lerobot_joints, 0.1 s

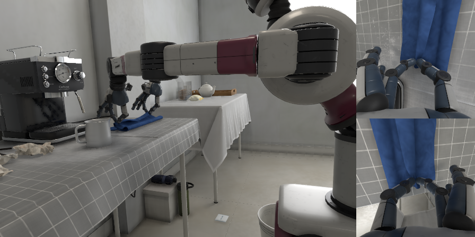R joints 131 29 88 48 -85 -77 18, 882 -279 796, 24 14 -96, 97 -2 24, 0, tips 0 -9 144, 23 78 145, 0 8 145, -23 78 145. L joints 129 2 91 42 91 65 -145, 890 -26 797, 34 -30 -89, -93 3 -36, 0, tips 0 11 145, 23 -78 145, 0 -6 147, -23 -78 145. Torso joints 14. Camera 245 823 948, 39 -91 -16, -92 -39 -5
{"right_j1.pos": 131.3, "right_j2.pos": 29.5, "right_j3.pos": 88.5, "right_j4.pos": 48.1, "right_j5.pos": -84.5, "right_j6.pos": -77.0, "right_j7.pos": 18.4, "right_grip.pos": 0, "right_thumb_x.pos": 0.0, "right_thumb_y.pos": -9.5, "right_thumb_z.pos": 144.0, "right_index_x.pos": 23.0, "right_index_y.pos": 77.7, "right_index_z.pos": 145.3, "right_middle_x.pos": 0.0, "right_middle_y.pos": 8.0, "right_middle_z.pos": 145.4, "right_ring_x.pos": -23.0, "right_ring_y.pos": 77.7, "right_ring_z.pos": 145.1, "left_j1.pos": 129.0, "left_j2.pos": 1.9, "left_j3.pos": 90.8, "left_j4.pos": 41.6, "left_j5.pos": 91.2, "left_j6.pos": 64.8, "left_j7.pos": -145.3, "left_grip.pos": 0, "left_thumb_x.pos": 0.0, "left_thumb_y.pos": 10.7, "left_thumb_z.pos": 145.1, "left_index_x.pos": 23.0, "left_index_y.pos": -78.3, "left_index_z.pos": 145.1, "left_middle_x.pos": 0.0, "left_middle_y.pos": -6.2, "left_middle_z.pos": 146.7, "left_ring_x.pos": -23.0, "left_ring_y.pos": -78.2, "left_ring_z.pos": 145.1, "t1.pos": 14.2}

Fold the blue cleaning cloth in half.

{"right_j1.pos": 130.5, "right_j2.pos": 29.0, "right_j3.pos": 88.3, "right_j4.pos": 47.2, "right_j5.pos": -84.7, "right_j6.pos": -75.2, "right_j7.pos": 17.6, "right_grip.pos": 0, "right_thumb_x.pos": 0.0, "right_thumb_y.pos": 14.2, "right_thumb_z.pos": 130.2, "right_index_x.pos": 23.0, "right_index_y.pos": 77.4, "right_index_z.pos": 145.4, "right_middle_x.pos": 0.0, "right_middle_y.pos": -26.9, "right_middle_z.pos": 121.7, "right_ring_x.pos": -23.0, "right_ring_y.pos": 77.7, "right_ring_z.pos": 145.0, "left_j1.pos": 128.1, "left_j2.pos": 2.1, "left_j3.pos": 90.9, "left_j4.pos": 41.3, "left_j5.pos": 90.9, "left_j6.pos": 63.0, "left_j7.pos": -145.9, "left_grip.pos": 0, "left_thumb_x.pos": 0.0, "left_thumb_y.pos": -14.2, "left_thumb_z.pos": 130.4, "left_index_x.pos": 23.0, "left_index_y.pos": -78.0, "left_index_z.pos": 145.3, "left_middle_x.pos": 0.0, "left_middle_y.pos": 31.6, "left_middle_z.pos": 120.1, "left_ring_x.pos": -23.0, "left_ring_y.pos": -77.8, "left_ring_z.pos": 145.2, "t1.pos": 14.3}
